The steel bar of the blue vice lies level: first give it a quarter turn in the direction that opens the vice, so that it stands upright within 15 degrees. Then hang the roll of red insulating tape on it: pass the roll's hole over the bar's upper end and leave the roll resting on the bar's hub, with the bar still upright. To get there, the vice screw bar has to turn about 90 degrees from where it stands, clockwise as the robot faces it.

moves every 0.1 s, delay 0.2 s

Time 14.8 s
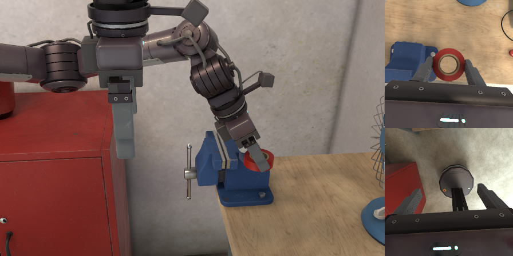C528 R479566366500600500511500401110e448495297 L534615431550587506512500401060e432571445

L457501528e460491527
L458503527
L459502526
L463501524
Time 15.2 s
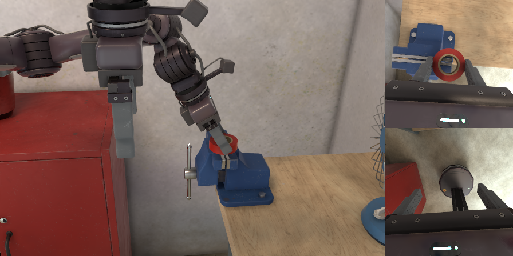C528 R479566367500600500511500401110e448496297 L516614443550587506512500401060e415568458

L467501521
L477500514
L486500508
L493499503
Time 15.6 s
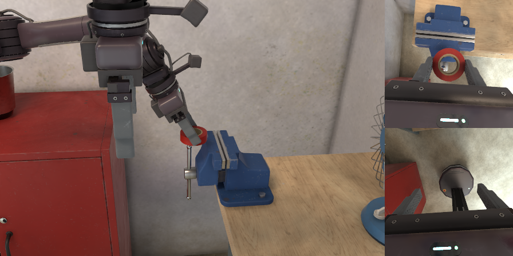C528 R479566366500600500511500401110e448496297 L501615454549587506512500401060e396562465

hold
hold
hold
L499504499
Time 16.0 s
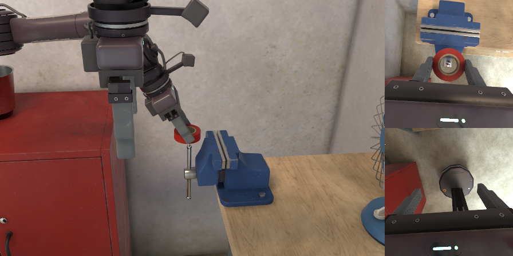C528 R479566366500600500511500401110e448496297 L498615455549587505511500401060e392559466

L498509499
L498516499
L497521499
L496523499501501499500
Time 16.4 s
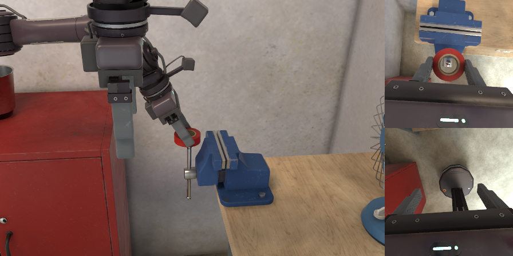C528 R479566366500600500511500401110e448496297 L498618455549587505512500401060e392560466

L495523499
L496520498
L497517498
L498513499
